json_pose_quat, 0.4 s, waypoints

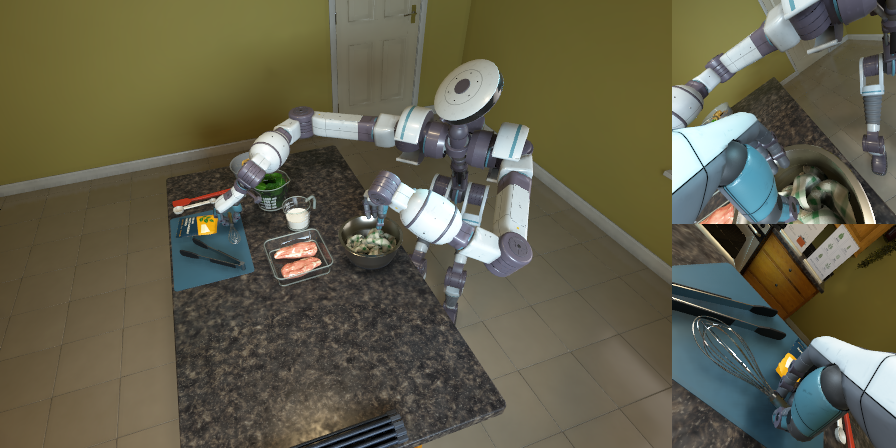R 646 -759 43, -18 -18 -97, 71 -71 0, 11, tips 22 43 153, 30 74 155, 6 74 154. L 528 -171 159, 1 0 -100, 73 68 1, 44, tips 21 -26 153, 30 -90 155, 6 -91 154. Camera 1636 254 1156, -67 -36 -65, -45 89 -3
{"right": {"position": [0.646, -0.759, 0.043], "rotation": [0.049, 0.915, 0.381, -0.120], "gripper": 0.011, "thumb": [0.022, 0.043, 0.153], "index": [0.030, 0.074, 0.155], "middle": [0.006, 0.074, 0.154]}, "left": {"position": [0.528, -0.171, 0.159], "rotation": [0.003, 0.400, 0.917, 0.003], "gripper": 0.044, "thumb": [0.021, -0.026, 0.153], "index": [0.030, -0.090, 0.155], "middle": [0.006, -0.091, 0.154]}}

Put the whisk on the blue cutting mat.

{"right": {"position": [0.646, -0.759, 0.034], "gripper": 0.000, "thumb": [0.024, 0.056, 0.149], "index": [0.030, 0.064, 0.152], "middle": [0.006, 0.070, 0.153]}, "left": {"position": [0.525, -0.177, 0.115], "rotation": [-0.002, 0.484, 0.875, 0.005]}}
